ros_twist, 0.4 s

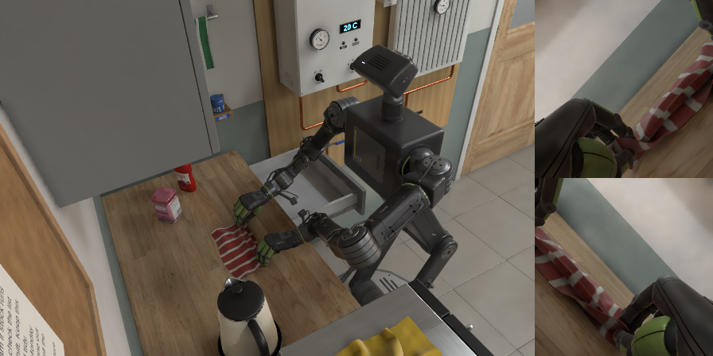R 503 -187 927, 61 0 -79, 76 24 60, 0, tips 15 45 122, 18 59 125, 4 56 124, -13 52 122, -27 55 110. L 508 9 929, 62 0 -79, -76 25 -60, 0, tips 18 -47 121, 26 -59 126, 4 -55 124, -12 -51 122, -28 -54 109. Base. Camera 802 875 2002, -29 -73 -62, -90 43 -9

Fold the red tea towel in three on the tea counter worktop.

right_twist: {linear: {x: -0.024, y: -0.002, z: 0.002}, angular: {x: 0.04, y: 0.49, z: 0.07}}
right_gripper: {position: 0.000}
right_thumb: {thumb_x: 0.000, thumb_y: 0.000, thumb_z: 0.000}
right_index: {index_x: 0.000, index_y: 0.000, index_z: 0.000}
right_middle: {middle_x: 0.000, middle_y: 0.000, middle_z: 0.000}
right_ring: {ring_x: 0.000, ring_y: 0.000, ring_z: 0.000}
right_little: {little_x: 0.000, little_y: 0.000, little_z: 0.000}
left_twist: {linear: {x: -0.025, y: 0.000, z: 0.003}, angular: {x: -0.03, y: 0.51, z: -0.05}}
left_gripper: {position: 0.000}
left_thumb: {thumb_x: 0.000, thumb_y: 0.000, thumb_z: 0.000}
left_index: {index_x: 0.000, index_y: 0.000, index_z: 0.000}
left_middle: {middle_x: -0.001, middle_y: 0.003, middle_z: -0.002}
left_ring: {ring_x: 0.000, ring_y: 0.000, ring_z: 0.000}
left_little: {little_x: 0.000, little_y: 0.000, little_z: 0.000}
cmd_vel: {linear: {x: 0.000, y: 0.000}, angular: {z: 0.000}}
